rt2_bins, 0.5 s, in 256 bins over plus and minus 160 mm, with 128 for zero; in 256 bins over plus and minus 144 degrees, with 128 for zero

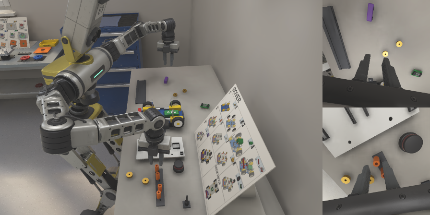R 449 -232 62, 0 0 -100, 99 10 0, 27. L 329 360 182, 0 0 -100, 100 1 0, 26. Base. Camera 665 -789 753, -26 76 -59, 95 30 -3

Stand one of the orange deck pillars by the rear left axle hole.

0 128 129 111 128 128 128 193 128 128 128 128 128 128 195 128 128 128
